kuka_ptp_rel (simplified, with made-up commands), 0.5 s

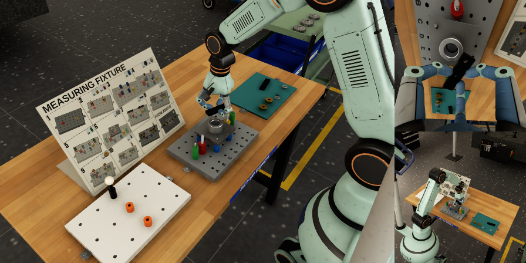R joints 7 20 108 0 42 12, 457 -60 965, 3 -2 -100, 95 -32 4, 25, tips 0 -23 133, 16 10 132, -16 10 132. Torso joints 281. Base. Camera 4 610 1619, 45 -57 -69, -78 -63 1

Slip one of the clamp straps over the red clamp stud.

PTP_REL {A1 -11.91, A2 -1.11, A3 3.82, A4 -1.50, A5 -2.86, A6 -3.74}
GRIP(10.7)
